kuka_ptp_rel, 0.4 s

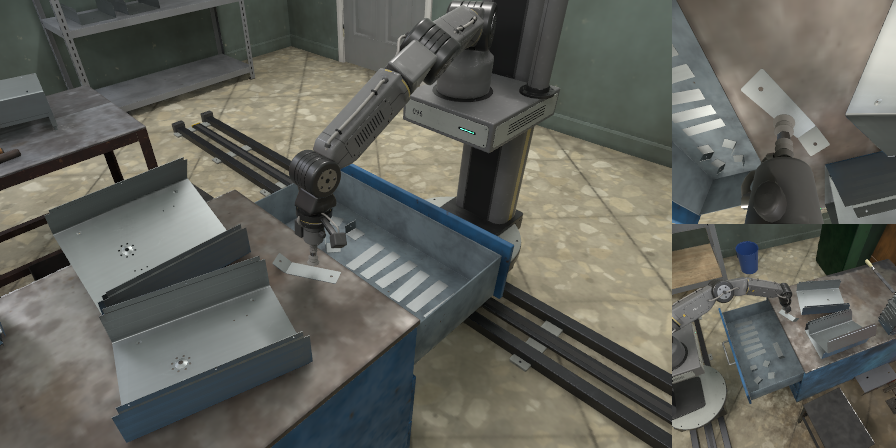R joints -24 79 -31 46 37 55 85, 717 142 201, 13 2 -99, 99 5 13, 40. Torso joints 355. Camera 1137 733 843, -51 -62 -60, -75 66 -4

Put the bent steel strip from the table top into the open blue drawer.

PTP_REL {A1 0.56, A2 1.66, A3 0.18, A4 -1.67, A5 0.02, A6 -0.23, A7 0.36}
